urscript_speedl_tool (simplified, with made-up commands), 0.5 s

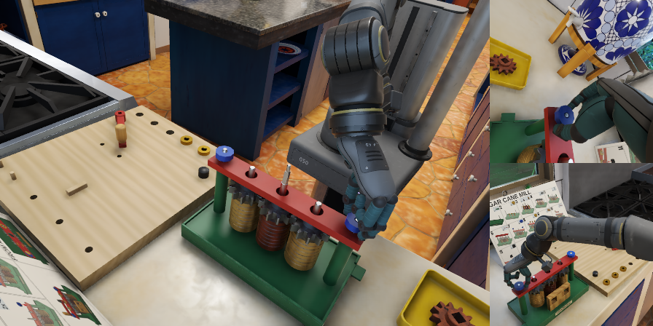R 183 308 296, 0 100 0, 23 0 -97, 18, tips 14 17 104, 12 59 105, 5 38 59. Base. Camera 471, 7 61 79, 99 -11 0

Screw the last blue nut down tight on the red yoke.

speedl(in_tool([0.000, 0.000, 0.000, 0.00, 0.00, 0.00]), a=5)
rq_move(226)
set_thumb([-0.033, 0.018, 0.000])
set_index([0.029, -0.017, -0.001])
set_middle([0.000, 0.000, 0.000])
set_base([0.000, 0.000, 0.000])
